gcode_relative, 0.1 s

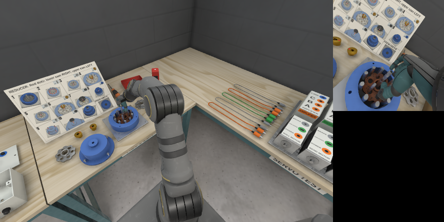R 590 -91 103, 1 25 -97, 100 -5 0, 26, tips 13 13 90, 13 66 91, 5 37 62. Base. Camera 0 104 669, 52 -47 -71, -67 -75 0

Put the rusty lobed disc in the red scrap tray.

G91 G1 X0.0 Y0.2 Z-13.1 A0.0 B0.0 C0.0 S26.1
